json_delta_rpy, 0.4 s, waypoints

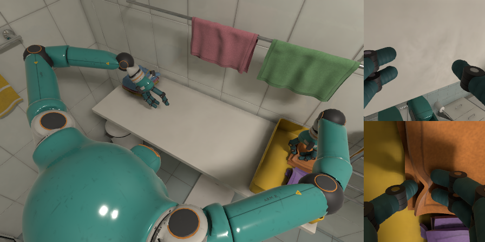R 596 -416 897, 1 3 -100, 3 -100 -3, 14, tips 0 -16 146, 12 15 147, -12 15 146. L 439 181 976, 15 -54 -83, 5 -83 55, 59, tips 0 39 145, 12 -38 147, -12 -37 147. Base. Camera -11 -280 1667, 48 37 -79, 58 -81 -2

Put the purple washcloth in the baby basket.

{"right": {"position": {"x": -0.7, "y": 9.1, "z": 2.3}, "grip": 0.24, "thumb": {"thumb_x": 0.0, "thumb_y": -6.1, "thumb_z": -0.2}, "index": {"index_x": 0.0, "index_y": 11.4, "index_z": 0.1}, "middle": {"middle_x": 0.0, "middle_y": 11.3, "middle_z": 0.0}}, "left": {"position": {"x": 0.1, "y": -0.1, "z": 0.1}, "grip": 0.48, "thumb": {"thumb_x": 0.0, "thumb_y": -0.3, "thumb_z": 0.0}, "index": {"index_x": 0.0, "index_y": 0.2, "index_z": 0.1}, "middle": {"middle_x": 0.0, "middle_y": -0.4, "middle_z": 0.0}}, "base": {"forward": -0.1, "left": 0.1, "turn_left": 0.0}}
